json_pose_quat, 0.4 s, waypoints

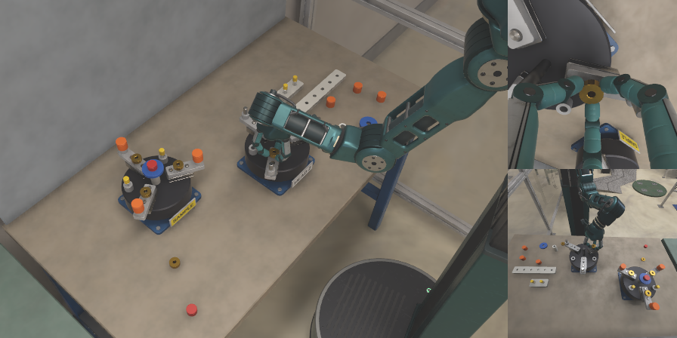R 479 22 138, 0 0 -100, -3 100 0, 23, tips 0 -20 152, 16 9 152, -18 10 153. Camera 121 824 1221, 28 -53 -80, -88 -47 1
{"arm": {"position": [0.479, 0.022, 0.138], "rotation": [0.002, -0.017, 1.000, 0.000], "gripper": 0.023, "thumb": [0.000, -0.020, 0.152], "index": [0.016, 0.009, 0.152], "middle": [-0.018, 0.010, 0.153]}}

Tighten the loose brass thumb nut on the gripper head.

{"arm": {"position": [0.479, 0.020, 0.139], "rotation": [0.001, -0.018, 1.000, 0.000], "gripper": 0.025, "thumb": [0.000, -0.021, 0.152], "index": [0.016, 0.009, 0.153], "middle": [-0.019, 0.011, 0.153]}}
